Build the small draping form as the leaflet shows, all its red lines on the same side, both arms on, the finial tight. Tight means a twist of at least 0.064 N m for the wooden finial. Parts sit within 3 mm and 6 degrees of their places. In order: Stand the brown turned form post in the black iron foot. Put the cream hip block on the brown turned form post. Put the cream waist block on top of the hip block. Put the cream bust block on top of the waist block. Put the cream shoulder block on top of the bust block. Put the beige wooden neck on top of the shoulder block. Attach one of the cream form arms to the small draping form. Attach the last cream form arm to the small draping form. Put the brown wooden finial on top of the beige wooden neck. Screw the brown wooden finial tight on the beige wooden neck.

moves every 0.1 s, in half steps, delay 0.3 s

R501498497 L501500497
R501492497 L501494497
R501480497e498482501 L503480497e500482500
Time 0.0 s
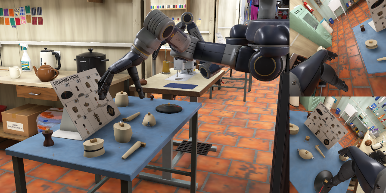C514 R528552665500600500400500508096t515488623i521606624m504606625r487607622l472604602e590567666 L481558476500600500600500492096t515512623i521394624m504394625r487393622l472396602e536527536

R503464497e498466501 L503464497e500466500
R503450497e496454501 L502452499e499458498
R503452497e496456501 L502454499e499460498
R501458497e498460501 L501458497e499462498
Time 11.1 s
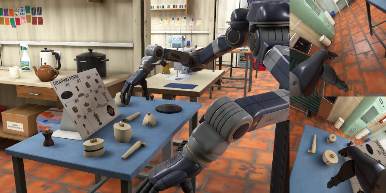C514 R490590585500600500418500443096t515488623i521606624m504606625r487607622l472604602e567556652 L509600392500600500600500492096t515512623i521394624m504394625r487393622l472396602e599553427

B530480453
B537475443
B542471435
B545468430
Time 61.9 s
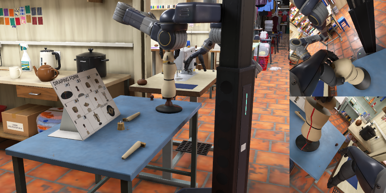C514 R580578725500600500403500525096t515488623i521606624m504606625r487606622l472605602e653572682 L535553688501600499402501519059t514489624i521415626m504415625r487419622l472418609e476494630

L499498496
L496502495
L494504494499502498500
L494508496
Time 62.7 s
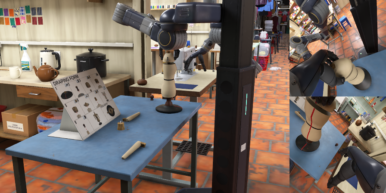C514 R580578725500600500403500525096t515488623i521606624m504606625r487606622l472605602e653572682 L534555688502600499402502519059t514489624i521415626m504415625r487419621l472418609e475495629

L501508496
L501506496
hold
hold
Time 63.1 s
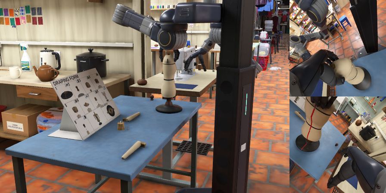C514 R580578725500600500403500525096t515488623i521606624m504606625r487606622l472605602e653572682 L534558688502600499402502519059t514489624i521415626m504415625r487419621l472418609e474496630

L499502496t501485499i500508500m500504500r500503500
Lt500496500i500502500m500501500r500501500
Lt500501500i500499500m500499500r500499500l500499500
Lt500502500i500498500m500498500r500498500l500497500
Lt500503500i500497500m500496500r500496500l500497500
L499496498t500505500i500496500m500495500r500494500l500496500
L499472498t500514500i500487500m500488500r500486500l500489497
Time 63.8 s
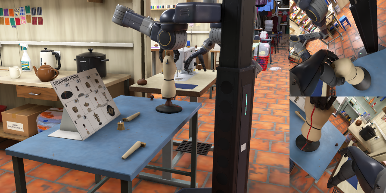C514 R580578725500600500403500525096t515488623i521606624m504606625r487606622l472605602e653572682 L534558688502600499402502519062t514491624i521414625m504414625r487418621l472417609e474497630

L499446496t500517499i500486500m500485500r500484500l500485495
L501436496i500492500m500489500
L500436494t501496500i500503500m500506500r500506500l501507503e501492496
L493452485t501486501i500512500m500511500r500512500l501509504e489502487
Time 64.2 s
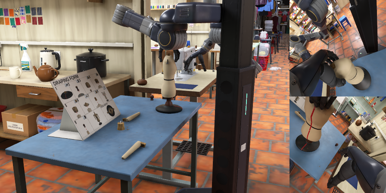C514 R580578725500600500403500525096t515488623i521606624m504606625r487606622l472605602e653572682 L534555688502600499402502520083t514501625i521403626m504404626r487407622l472408608e475494629

L478472472500496500500t500486501m500511500r500512500l501510504e477508474
L462486450500494500500t500490500i500509500m500510500r500504500l500504501e460510450
L447494429500494500500t500497500i500504500m500505500r500503500e449520429
L437500420500492500500t500497500i500504500m500504500e446526415
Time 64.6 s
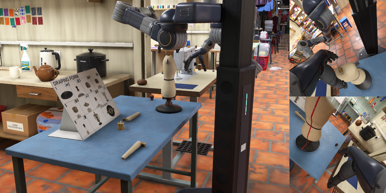C514 R580578725500600500403500525096t515488623i521606624m504606625r487606622l472605602e653572682 L533543686502600499402502519077t515499625i521407626m504406626r487410622l473409609e473493625

L432508417500492500500t500496500i500501500m500500499
L433516415500492500500t500499500i500501500m500502500
L435524414500492500500t500495500i500503500m500502500e467540401
L437536418498492501500t500501500i500501500m500501500e473552406
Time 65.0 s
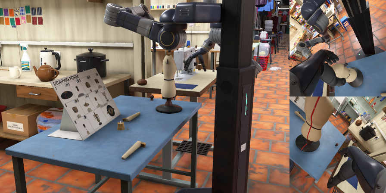C514 R580578725500600500403500525096t515488623i521606624m504606625r487606622l472605602e653572682 L520542671502600500401502513064t515493625i521414626m504413626r487413622l473415610e461497607

L438546422498492501500l500501500e483542406
L444554426500492500500
L446560427500492500500l499495499
L448568433499492503500
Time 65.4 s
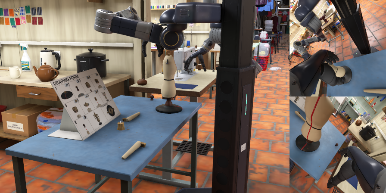C514 R580578725500600500403500525096t515488623i521606624m504606625r487606622l472605602e653572682 L506549654502600500400502507060t515490625i521415626m504415625r487414622l473416610e456505585

L449574437499492503500
L453576442498494501500l500499499
L456578445500492500500l500500499
L459582446501492502500
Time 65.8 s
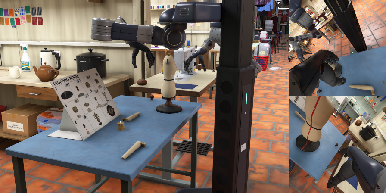C514 R580578725500600500403500525096t515488623i521606624m504606625r487606622l472605602e653572682 L494563639501600500400501501062t515491625i521415626m504415625r487414622l473413610e457514566

L463584445501492502500l500501500
L461584448501492502500
L460584450499492503500l499495499
L460584450498492501500
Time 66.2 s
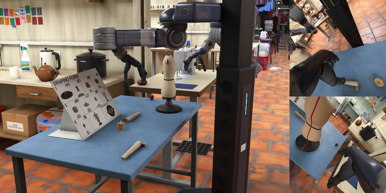C514 R580578725500600500403500525096t515488623i521606624m504606625r487606622l472605602e653572682 L484581627501600500400501495062t515492625i521415626m504415625r487414622l473416611e461522553

L460584450500492500500e522542471
L462580456501492502500l500499499e520542477
L468574462501494502500l500500499
L475558470499496503500
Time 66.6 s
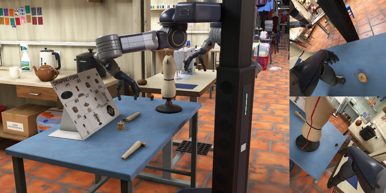C514 R580578725500600500403500525096t515488623i521606624m504606625r487606622l472605602e653572682 L475600616501600500401501489062t515492625i521415626m504415625r487414622l473413610e466531545

L485542480498496501500l500501500
L492522490
Ll499495499
L502498499501500502500
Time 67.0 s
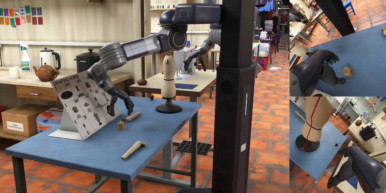C514 R580577725500600500403500525096t515488623i521606624m504606625r487606622l472605602e653572683 L468615608500600500401500484062t515492625i521415626m504415625r487414622l474416611e469537543

hold
Ll500499499
Ll500500499
hold
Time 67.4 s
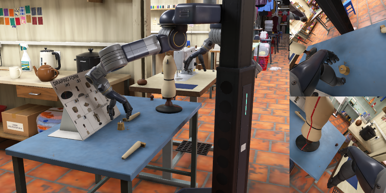C514 R580578725500600500403500525096t515488623i521606624m504606625r487606622l472605602e653572683 L468617608500600500401500483062t515492625i521415626m504415625r487414622l473413610e469537543

L501500502l500501500
hold
L503498501l499495499
hold
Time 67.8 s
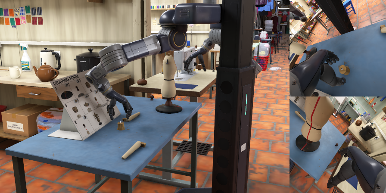C514 R580578725500600500403500525096t515488623i521606624m504606625r487606622l472605602e653572683 L468617608500600500401500483062t515492625i521415626m504415625r487414622l474416610e469537543

hold
Ll500499499
L503510497l500500499
L506528494
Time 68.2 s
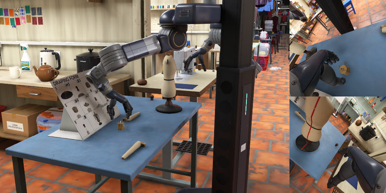C514 R580578725500600500403500525096t515488623i521606624m504606625r487606622l472605602e653572683 L468617608500600500401500484062t515492625i521415626m504415625r487414622l473413610e469537543

L506538494l500501500
L505536496
L504528499t500493500i500507500m500508500r500508500l499501499
L502518499t500490500i500511500m500512500r500512500l498503498
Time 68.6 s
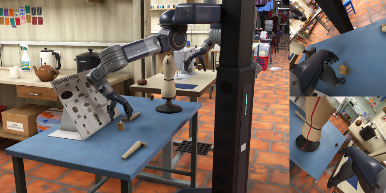C514 R580578725500600500403500525096t515488623i521606624m504606625r487606622l472605602e653572683 L469621607500600500401500484062t515492625i521415626m504415625r487414622l474416610e469540544

L500508500t500489500i500511500m500512500r500512500
L502502499t500490500i500512500m500512500r500512500
Lt500489500i500514500m500512500r500512500l500506499
Lt500489500i500507500m500510500r500508500l500511500
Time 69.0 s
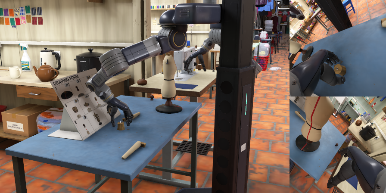C514 R580578725500600500403500525096t515488623i521606624m504606625r487606622l472605602e653572683 L469626607500600500401500483046t515485625i521423626m504424625r487423622l473422611e469542545

Lt500495500i500506500m500505500r500506500l500512500
L502492499503500497500t500493498i500505498m500501499r500505500l500510500
L507478502508498491500t501485495i500509497m500503498
L517470507515498487500t502478493i499511496m500505497
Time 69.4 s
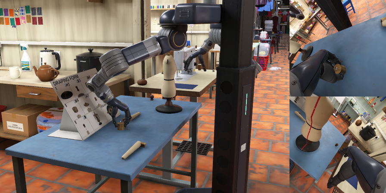C514 R580578725500600500403500525096t515488623i521606624m504606625r487606622l472605602e653572683 L469626607500600500401500484027t515476626i521434626m504434626r487435622l472430609e469542544

L529470511521498480500t502483495i499509497m500505498
L537474517525498475500t501487497i499509498m500505498l500501500
L540476518527498474500t501488497
L542480518527498474500
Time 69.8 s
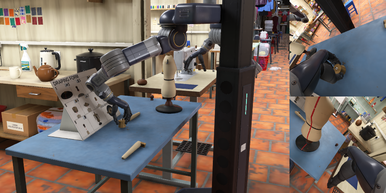C514 R580578725500600500403500525096t515488623i521606624m504606625r487606622l472605602e653572683 L472622609507599508402509483025t515474624i521435626m504434625r487440622l472438609e472543541

L542482518527498474500i500509497
L542484518527498474500
L544484519527498474500e533544497
L544484519527498474500
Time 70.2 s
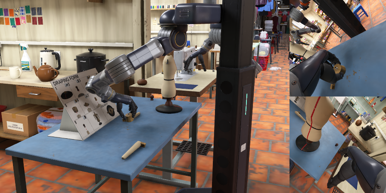C514 R580578725500600500403500525096t515488623i521606624m504606625r487606622l472605602e653572683 L481617614526592528406531485025t515474624i521435626m504434625r487440622l472439609e477550538

L544484519527496474500
L542482519527496474500
L541480520526498477500
L535480518523498480500
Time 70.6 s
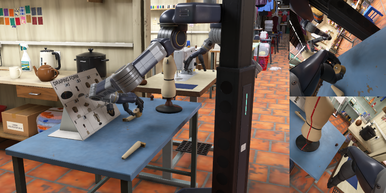C514 R580578725500600500403500525096t515488623i521606624m504606625r487606622l472605602e653572683 L491613619542578546414551492025t515475624i521435625m504434625r487440622l472439609e485559538

L530482513518498484500
L522486508513500489500
L509492503
hold
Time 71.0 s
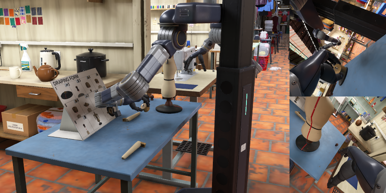C514 R580578725500600500403500525096t515488623i521606624m504606625r487606622l472605602e653572683 L500608624553560560424566501025t515475624i521435625m504434625r487440622l472439609e490565539

hold
hold
hold
hold
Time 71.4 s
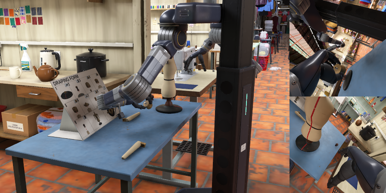C514 R580578725500600500403500525096t515488623i521606624m504606625r487606622l472605602e653572683 L501606625555556562427568504025t515475624i521435625m504434625r487440622l472439609e491566539

L503500497
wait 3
R501494497e500494500 L502496499e503498501
R501480497e500480500 L502482499e503484501
R502464499e500464500 L501466497e500466500
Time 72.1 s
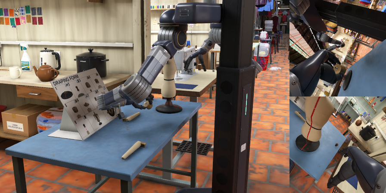C514 R580578725500600500403500525096t515488623i521606624m504606625r487606622l472605602e653572683 L502606624555556562427568504025t515475624i521435625m504434625r487440622l472439609e491566539

R502454499e501456502 L501454497e500456500
R502452499e501454504 L502450499e499456498
R501456497e501458502 L500454500e500458500
R501468497e498464494 L500468500e499462503
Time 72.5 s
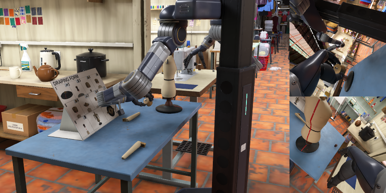C514 R580571725500600500403500525096t515488623i521606624m504606625r487606622l472605602e653565683 L502600624555556562427568504025t515475624i521435625m504434625r487440622l472439609e491560539

R502484499e498480494 L501486497e499480503
R502496499 L501496497
L502498499
hold
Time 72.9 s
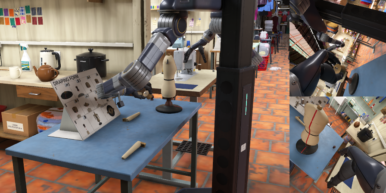C514 R580564725500600500403500525096t515488623i521606624m504606625r487606622l472605602e653558682 L502593624555556562426568504025t515475624i521435625m504434625r487440622l472439609e491552539

hold
L503472501497504503500
L504446505492510507500
L509428514487518513500
L515418525485524518500
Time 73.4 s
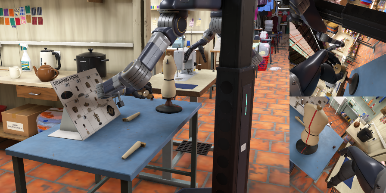C514 R580564725500600500403500525096t515488623i521606624m504606625r487606622l472605602e653558683 L502592625555556562426568504025t515475624i521435625m504434625r487440622l472439609e490552539

L521418537484526520500
L527422548484526520500t501486497m501506498
L530430557486526520500t501484496i499510498
L531438561486526522500t501482495i499511497
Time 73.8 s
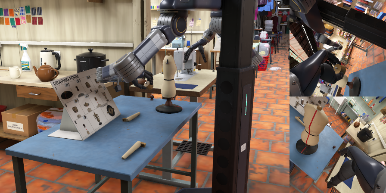C514 R580564725500600500403500525096t515488623i521606624m504606625r487606622l472605602e653558683 L504576628556568547420560509025t515475624i521435625m504434625r487440622l472439609e477541543

L535446566489526523500t501481495
L537450572489526523500m500507497
L538452574491526524500
L539452573491526524500
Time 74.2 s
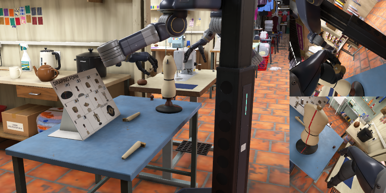C514 R580564725500600500403500525096t515488623i521606624m504606625r487606622l472605602e653558683 L510562640551582527414547520025t515474624i521435626m504434625r487440622l472439609e460528564

L541452573493526523500
L542450568496528525500
L542450568496526527500
L544452568496526527500
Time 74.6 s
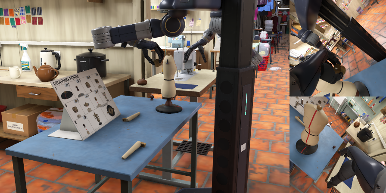C514 R580564725500600500403500525096t515488623i521606624m504606625r487606622l472605602e653558682 L517553656539591511412534534024t515474624i521435626m504434625r487440622l472439609e455514595

L543454570498526526500
L541458573501526527500
L540470569502526525500
L535486560501522523500
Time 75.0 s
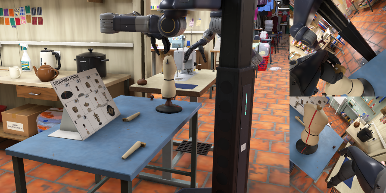C514 R580564725500600500403500525096t515488623i521606624m504606625r487606622l472605602e653558682 L526542672521598501416518551024t515474624i521435626m504434625r487440622l472439609e465500623

L524506540502516518500
L513520521504512511500
L504518505t502485496i499510497m501506498
L499506498501502502500t502488497i499508497m501505498
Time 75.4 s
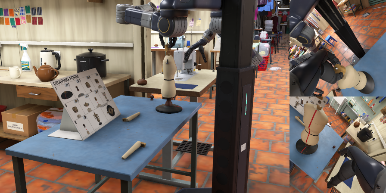C514 R580564725500600500403500525096t515488623i521606624m504606625r487606622l472605602e653558682 L533537686504600499424504565024t515474624i521435626m504434625r487440622l472439609e482493641

hold
Li500508498
hold
L501504497
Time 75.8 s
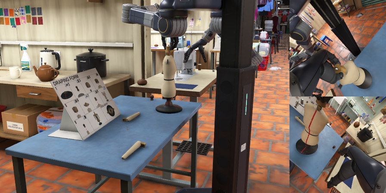C514 R580564725500600500403500525096t515488623i521606624m504606625r487606622l472605602e653558682 L534540688500600499427500569025t515475624i520435625m505434625r487440622l472439609e484493643

L503508495
L503510495498500501500
L501510497
L501510497
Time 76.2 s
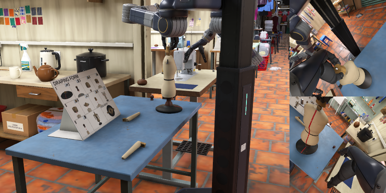C514 R580564725500600500403500525096t515488623i521606624m504606625r487606622l472605602e653558682 L534541689500600500427500569025t515475624i521435626m505434625r487440622l472439609e483494643

L501510497
L499510498
L499510498
L501510496
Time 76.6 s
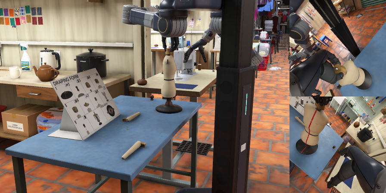C514 R580564725500600500403500525096t515488623i521606624m504606625r487606622l472605602e653558682 L535543688499600499427501569025t516475624i521435626m505434625r487440622l472439609e484495643

hold
hold
Lt501485496i499509497
Lt501483496i499510497
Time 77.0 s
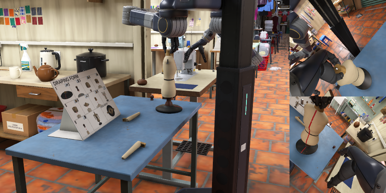C514 R580564725500600500403500525096t515488623i521606624m504606625r487606622l472605602e653558682 L535545688499600498427501569025t516475624i521435626m505435625r487440622l472439609e484496643

Lt501486497i499508498m500504499
Lt500496499i500503499m500501499
Lt500501500i500499500m500499500r500499500l500499500
Lt500502500i500498500m500498500r500497500l500497500
Lt500503500i500497500m500497500r500496500l500496500
Lt500504500i500496500m500496500r500495500l500495500
L499494498t500509500i500488500m500490500r500487500l499484500
L499472496t500507500i500490500l500487500
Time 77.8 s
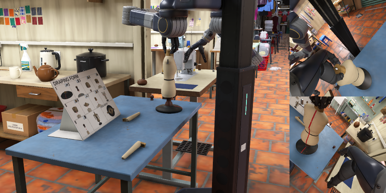C514 R580564725500600500403500525096t515488623i521606624m504606625r487606622l472605602e653558682 L535546688499600499427501569030t515477624i521433626m505432625r487437622l472436609e484496643

L498452494t500504500r500489500l501489500
L495452491
L487464485501498497500
L465484470503496497500
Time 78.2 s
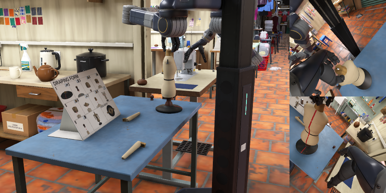C514 R580564725500600500403500525096t515488623i521606624m504606625r487606622l472605602e653558682 L534540688499600499427501569047t515485624i521422626m504423625r487424622l472421610e484494643

L440504455503494497500
L426520443503492497500
L421532436503492497500
L425550439505492496500
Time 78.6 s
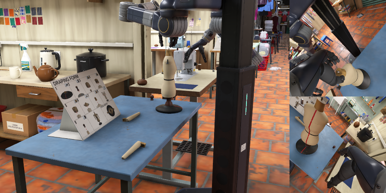C514 R580564725500600500403500525096t515488623i521606624m504606625r487606622l472605602e653558682 L527536683501600500425501567048t515485624i521422626m504422625r487422622l473419610e476492636

L432566447505490496500
L440578455503490497500
L451586460503492497500
L456596464505492496500
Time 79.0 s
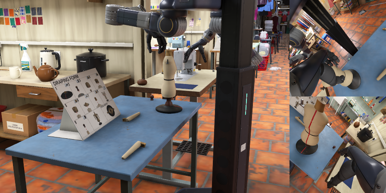C514 R580564725500600500403500525096t515488623i521606624m504606625r487606622l472605602e653558682 L511547671504600504421500561048t515485624i521422626m504422625r487422622l473419610e463497618

L457600466506492498500
L458598468506492498500
L460596469505490496500
L465596472503490497500
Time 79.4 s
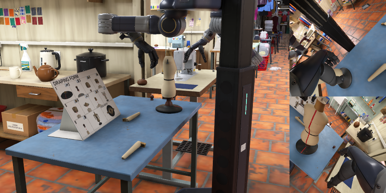C514 R580564725500600500403500525096t515488623i521606624m504606625r487606622l472605602e653558682 L500568663506600508417500556048t515485624i521422626m504422625r487422622l473419610e457508605

L468596473504492499500
L467598471506492498500
L465600470506490498500
L465596472506490498500
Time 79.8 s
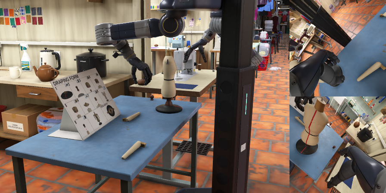C514 R580564725500600500403500525096t515488623i521606624m504606625r487606622l472605602e653558682 L492590657507599511413501550048t515485624i521422626m504422625r487422622l473419610e456519596

L469588477506492498500
L477572482504494501500
L488552489
L494526494
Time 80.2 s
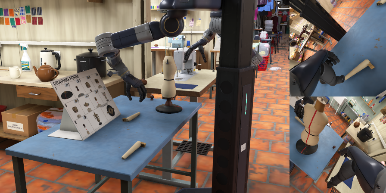C514 R580564725500600500403500525096t515488623i521606624m504606625r487606622l472605602e653558682 L485611652509598516410501544048t515485624i521422626m504422625r487422622l473419610e458530590

L499506496502500499500
hold
L502498499
hold
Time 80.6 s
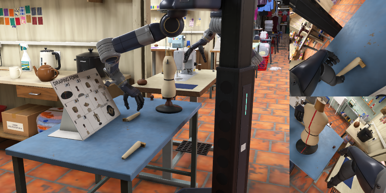C514 R580564725500600500403500525096t515488623i521606624m504606625r487606622l472605602e653558682 L483618651508598517410500543048t515485624i521422626m504422625r487422622l473419610e459534589

hold
hold
L500498500
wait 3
Li500499500
